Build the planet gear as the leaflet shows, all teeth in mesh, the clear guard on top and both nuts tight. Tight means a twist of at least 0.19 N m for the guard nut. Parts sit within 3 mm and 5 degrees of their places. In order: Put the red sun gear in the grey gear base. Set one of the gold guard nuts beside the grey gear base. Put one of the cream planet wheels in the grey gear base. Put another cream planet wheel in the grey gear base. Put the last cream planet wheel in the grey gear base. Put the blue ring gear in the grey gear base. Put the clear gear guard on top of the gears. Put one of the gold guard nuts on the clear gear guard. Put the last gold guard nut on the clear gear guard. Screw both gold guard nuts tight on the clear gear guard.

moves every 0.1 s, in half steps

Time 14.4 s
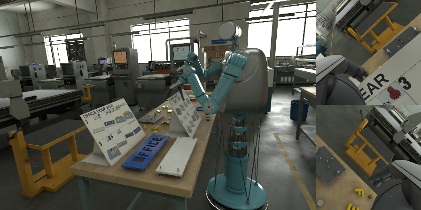C513 R550547668500600500405500531096t515488623i521606624m504606625e609544704 L530570584500600500595500469096t515512623i521394624m504394625e581577541

Lm500501500
R504508499500496500500 L499486503501500502500t500494501i500506501m500506500e461476454
R511520498500490500500e524502518 L501472502500500500500t500489501i500511501m500512500e422444413
R515528497500486500500e535500527 L501464497t500488501i500512501m500512500e417426416
R521536498500480500500e545498535 L504448499t500495500i500505500m500505500e417410431
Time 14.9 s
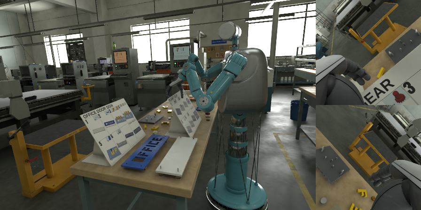C513 R552552668500600500403500523096t515488623i521606624m504606625e613545708 L530564584500600500595500469079t515500624i521407626m504406625e570568528

R529548500500474500500e561498541 L509428503i500499500e411384440
R536556500500470500500e572506538 L517428508502512499500t500492501i500504500m500503500e428386450
R538558499500468500500 L526448516502532499500t500497500i500502500m500502500e457416461
R537560497499466498500 L532472526501550497500t500494500i500503500m500502500e476440465
R535560498497468499500e571520515 L536488536501560497500t500487500i500507501m500505500e488458472
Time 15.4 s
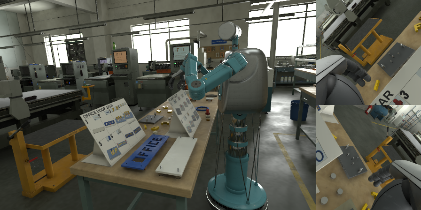C513 R561567668500600501400501495096t515488623i521606624m504606625e631547716 L536551589500600500584500446070t515494625i521409626m504408625e554544515

R535560498498468501500e570516511 L540496541502566499500t500502500i500500499m500501500e497480488
R537560497500468500500 L541500542502568499500i500498500
R535556498500470500500 L542502541502568499500
R531550499500472500500 L542502541500566500500
R521536498500480500500 L537502537500558500500
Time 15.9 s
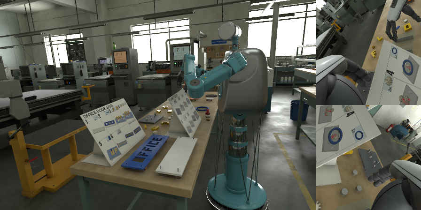C513 R569580667500600501405500470096t515488623i521606624m504606625e647548720 L546551599500600499543500410073t515497625i521409626m504409625e553542516

R509518499 L529500529502546499500
L518500517502530499500
R500500500
L501500502
hold
hold
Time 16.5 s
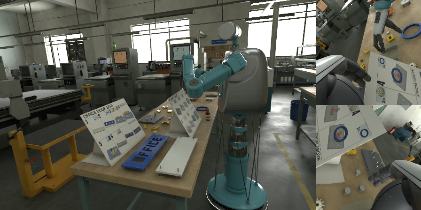C513 R570583667500600501406500466096t515488623i521606624m504606625e649548720 L550551603500600500521500402073t515497625i521409626m504409625e552542519

B497498499
B487493497
B473487494
B461481492
B454477491
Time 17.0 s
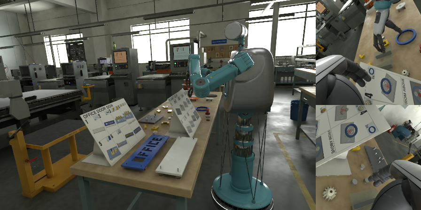C513 R587582671500600501405500468096t515488623i521606624m504606625e663548722 L565551607500600500519500402073t515497625i521409626m504409625e563542522

B452476490
B455478490
B463481492
B475487495
B489495497
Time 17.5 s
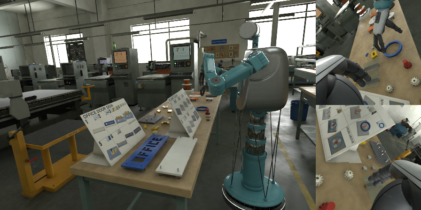C513 R612582676499600501404500471096t515488623i521606624m504606625e692548725 L588551613500600500516500401073t515497625i521409626m504409625e585542529

hold
hold
hold
hold
hold
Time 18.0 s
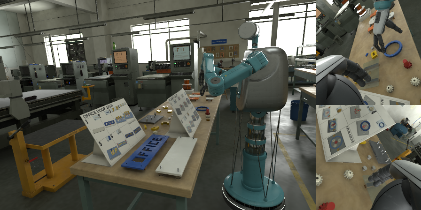C513 R611582676500600501404500471096t515488623i521606624m504606625e692548725 L587551613500600500516500401073t515497625i521409626m504409625e585542529

hold
hold
Ri499500500m500496500
Ri497500500m500476497
Ri496500500m501450480
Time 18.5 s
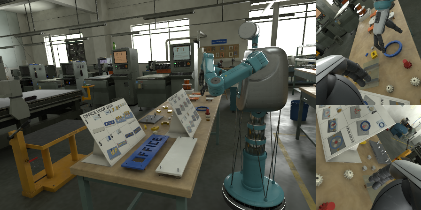C513 R611582676500600501404500471096t515488623i520606624m504597625e692548725 L587551613500600500516500401073t515497625i521409626m504409625e585542529

Ri495500500m502446456
Rm501468457
Rm501489475
hold
Rm501499495
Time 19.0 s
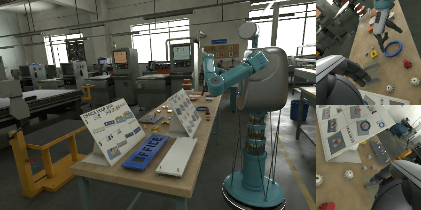C513 R611582676500600501404500471072t515488623i515605624m506544578e692548725 L587551613500600500516500401073t515497625i521409626m504409625e585542529

hold
hold
R498528494t500503501i500491502 L505524506500502500500
R495558486t500509502i500486502 L512554513500506500500
R490588480t500511501i500491501 L517586520500508500500
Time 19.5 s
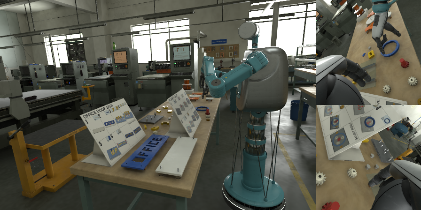C513 R610591674500600501404500471061t515494625i515594626m507544574e692551723 L589559615500600500513500401073t515497625i521409626m504409625e587545529

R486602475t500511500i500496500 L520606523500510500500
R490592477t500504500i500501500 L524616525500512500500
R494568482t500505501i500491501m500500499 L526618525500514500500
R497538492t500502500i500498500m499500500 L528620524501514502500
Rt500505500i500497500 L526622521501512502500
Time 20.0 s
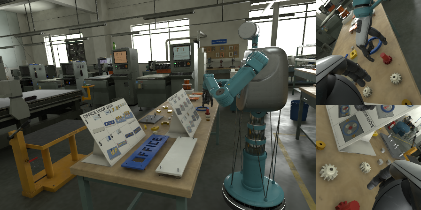C513 R608609670500600501404500471048t515503625i515589626m506544574e692560716 L595590621500600500502500400073t515497625i521409626m504409625e596559528

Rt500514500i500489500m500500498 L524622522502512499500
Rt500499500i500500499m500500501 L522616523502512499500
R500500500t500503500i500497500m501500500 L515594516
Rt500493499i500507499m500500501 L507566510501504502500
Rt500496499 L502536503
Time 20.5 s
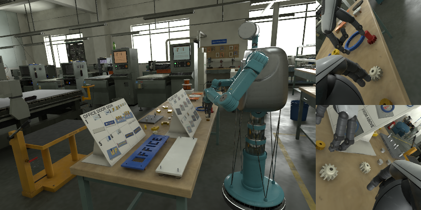C513 R608609670500600501404500471044t515506625i515587625m506544574e693560716 L599615626500600500494500400073t515497625i521409626m504409625e605568531

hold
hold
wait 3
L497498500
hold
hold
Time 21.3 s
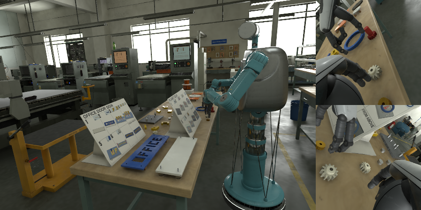C513 R608609670500600501404500471048t515504624i515590625m506544574e693560716 L599615626500600500494500400073t515497625i521409626m504409625e605568531

hold
R495500476 L502500499
R490500450
R483500420 L500500497
R478502404
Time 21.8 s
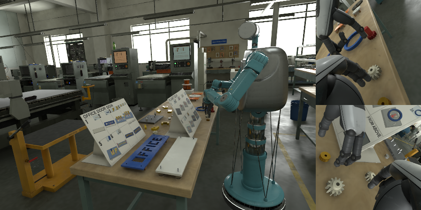C513 R606609657500600500404500471048t515504624i515590625m506544574e688566710 L599615625500600500494500400073t515497625i521409626m504409625e605568530

R482502413
R488500437
R495500466
R499500488
hold
hold
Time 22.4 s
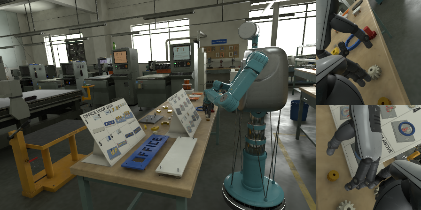C513 R604609646500600501404500471048t515504624i515590625m506544574e681572701 L599615625500600500494500400073t515497625i521409626m504409625e605568530

R510500520
R522500543
R536502565
R544502582
R550502593
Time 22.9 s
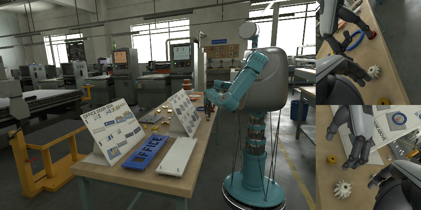C513 R610609659500600501404500471048t515504624i515590625m506544574e691566710 L599615625500600500494500400073t515497625i521409626m504409625e605568530

R550500600
R550498600
R547496592499500498500
R537498572
R526500551
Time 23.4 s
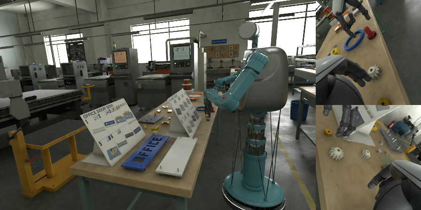C513 R622609683500600500404500471048t515504624i515590625m506544574e708546725 L599615625500600500494500400073t515497625i521409626m504409625e605568530

R514502525
hold
R500500500
R500500500
R500502500t500504500i500496500 L500502500t500499500m500503500
R500516500t500509500i500490500 L500516500t500493500i500506500m500508500
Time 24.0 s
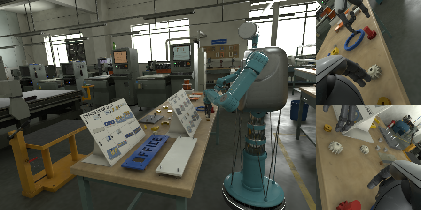C513 R624609687500600500404500471047t515505624i515589625m506544574e709543726 L599615625500600500494500400073t515497625i521409626m504410625e605568530

R500530500t500513500i500486500 L501532502t500490500i500509500m500512500
R500536500t500512500i500487500 L502536499t500490500i500509500m500512500
R502532499t500510500i500488500 L502532499t500490500i500509500m500512500
R502526499t500509500i500489500 L500526500t500491500i500511500m500512500
R500520500t500508500i500489500 L500518500t500491500i500512500m500512500
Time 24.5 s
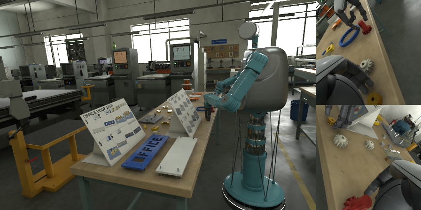C513 R624617686501600500404501471018t515523624i515567625m506544574e709547724 L599624625500600500494500400038t516481625i521425626m504430626e607570531

R500512500t500509500i500496500 L500510500t500490500i500514500
Rt500509500i500495500 Lt500489500i500508500m500506500
Rt500502499i500496499 Lt500496499i500505499m500501499
R500498500t501508497i502487496m500500498 Lt500490497i500509497m500505498
R498494501t502518493i504479492m500500497 Lt501482494i499514495m500509497
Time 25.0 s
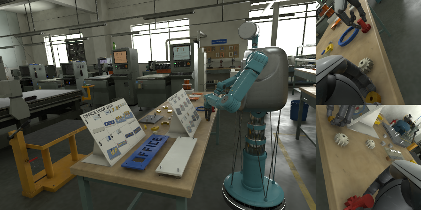C513 R624618686501600500404501471009t515529624i516561625m506544573e709548723 L599625625500600500494500400018t516471624i521439625m504437625e608570531

R498488501t502524492i504477491m500500497 Lt502479493i499515495m500510497
R498490501m500500497 L500494500i499513496
R500492500t503523492i504478491m500500497 L500484500
R502474499m500500497 L499464498t500485495i500509497m501507497
R500450497m500500497e499470516 L498448494t500487496i500508497
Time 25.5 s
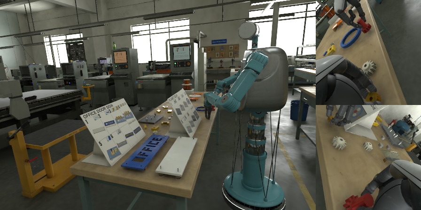C513 R624613686500600500404500471007t514530623i520560625m506544568e709546724 L599619625500600500494500400017t516471624i521440625m504438625e607570530

R497426492500504500500e496464518 L492434479500498500500t499488497i499507498m501507498
R496414488500506500500t505522492i500477490m500500497 L485430456499496498500t499488497i499506498m501506498
R496422485500506500500 L472440426499492498500
R496440485500506500500t507523492m500500497 L464454402500490500500t500486496i500507497
R496468491t506522492i504478491m500501498 L459464393500488500500t500485496i500508497m500507497
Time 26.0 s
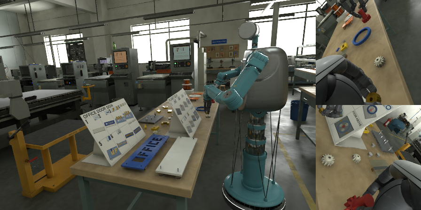C513 R623594683500600500403500476008t516530624i516560625m506544564e708538728 L593604607500600500501500400017t516471624i521440624m504438626e604561515

R498490497t504521493i504479492 L459470396500490500500
L469478416499492498500
Ri503480492 L480486440499494498500i499507498
R500500500t502519493 L489494468
Rt502518494i502482493
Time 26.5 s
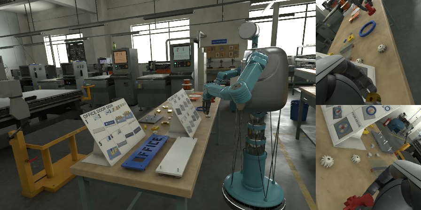C513 R623594683500600500403500476008t517529624i516560625m506545563e708539728 L587600591501600500506500400017t516471624i521440625m504438626e608549498

L499500498498500501500
Rt502519494i503483493 Lt499490497i499505498
L500500500t499492498i499503499m501506498
E502500
Lm501505498 E514500
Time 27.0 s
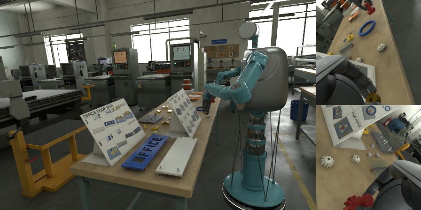C513 R623594683500600500403500476008t517529624i516560625m506545563e708539728 L587600590500600500507500400017t516471624i521440625m504438626e607549498

E539499
E570498
E601497
E626496
E643495
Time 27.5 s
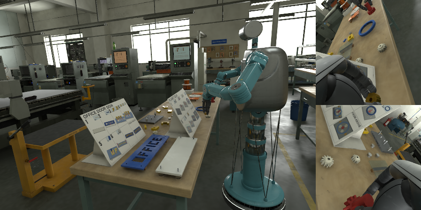C513 R623594683500600500403500476008t517529624i516560625m506545563e708539728 L587600590500600500507500400017t516471624i521440625m504438626e607549498

E652495
E651495
E641496
E621496
E593497
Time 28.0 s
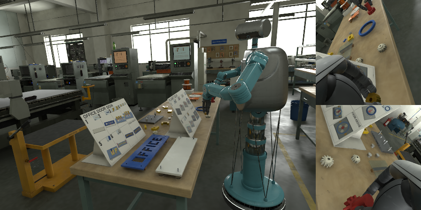C513 R623594683500600500403500476008t517529624i516560625m506545563e708539728 L587600590500600500507500400017t516471624i521440625m504438626e607549498

Rt501519494 E560498
hold
hold
hold
Lt499492498m500506497
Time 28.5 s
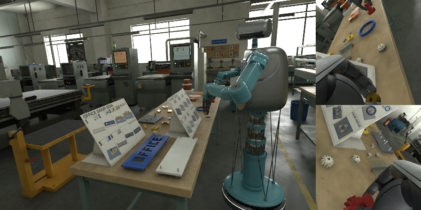C513 R623594683500600500403500476008t516529624i516560625m506545563e708539728 L587600590500600500507500400017t516471624i521440625m504438626e607549498

hold
hold
hold
Rt501521493i503480492 Lt499490497 B500502500
Ri504480492 Li500504499m500506497 B500505500
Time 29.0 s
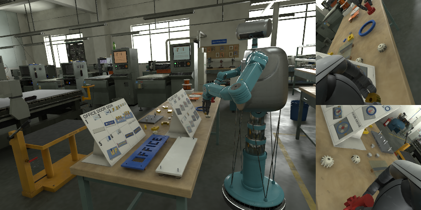C513 R623594683500600500403500476008t516529624i516560625m506545563e708539728 L587600590500600500507500400017t515472624i521440625m504438625e607549498

B499510500
Rt502521493 Lt500489497m500507497 B498515500
Li500505498m501507497 B497520500
Rt504522492i501479491 Lt500487497i500506498m501508497 B496525500
Ri501478491 B496530500
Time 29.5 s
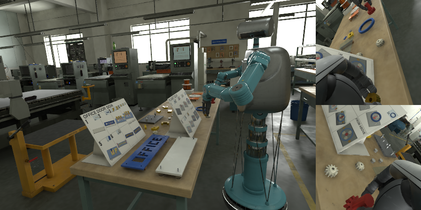C513 R621594672500600500403500476008t514530623i518560625m506545563e705539719 L584600580500600499507499400016t515471624i521441624m504439625e605549489

Rt505522492 B495534500
B494538500
Rt506521493 B494542501
Rt506520494i500479491 Lt499489497i499504499 B494546501
B493550500
